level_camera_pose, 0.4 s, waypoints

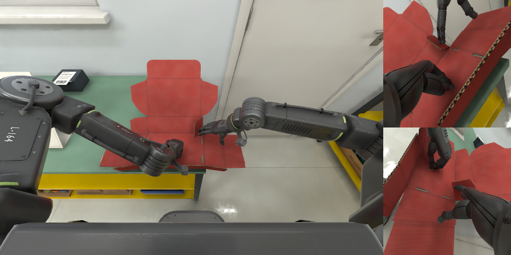R 110 495 286, 15 98 -8, -88 17 45, 81, tips 15 24 105, 23 120 82, 4 130 83, -15 122 82, -32 104 71. L -52 533 243, 0 100 1, -31 1 -95, 0, tips 12 -42 102, 18 -37 104, 5 -41 104, -10 -42 102, -23 -44 92. Base. Head 0 54. Camera 1306, 0 81 58, 100 0 0
R527624322515598492412517545081t500500500i500500500m500500500r500500500l500500500 L487633311500600501469501405000t500500500i500500500m500500500r500500500l500500500 B500500500 E500500

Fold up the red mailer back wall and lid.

R523625320517598489417521552081t499500500m501496507 L487635311500600500469500405000t506472481i498516490m499509495l500499500
